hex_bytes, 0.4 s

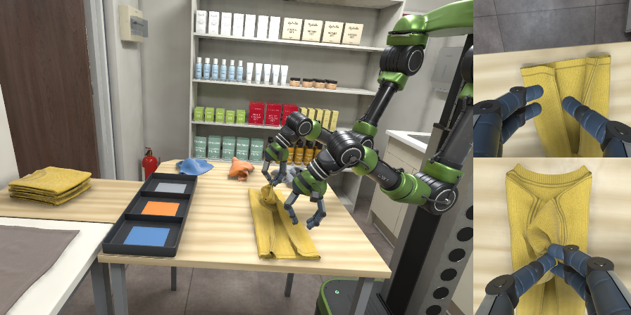R 171 434 967, 0 100 -1, 98 0 18, 0, tips 0 -5 145, 12 4 147, -12 3 147. L 220 423 683, 0 100 0, -99 0 17, 22, tips 0 21 145, 12 -19 147, -12 -19 146. Base. Camera 534, 3 34 94, 100 -8 0

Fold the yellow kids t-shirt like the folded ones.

8069416D7800800800FFF800800800800800800800800800800800800800800800D31800800800800800800800800800800800800
